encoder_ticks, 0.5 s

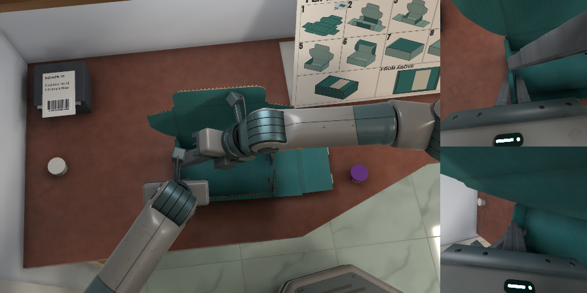R joints 61 -13 -84 67 -124 49 -90, 574 372 77, 18 63 -76, -12 -75 -65, 0. L joints 35 67 -61 115 47 -59 40, 546 389 19, 40 -8 -91, -21 -98 0, 14. Torso joints 834. Base. Camera 254 376 1072, 32 -9 -94, -27 -96 0
2744,1903,1088,2809,633,2606,1029,0,2451,2813,1351,3359,2584,1381,2500,14,834,0,0,2048

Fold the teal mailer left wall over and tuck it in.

2739,1887,1076,2776,635,2612,1018,0,2452,2812,1351,3360,2585,1378,2500,14,833,0,0,2048
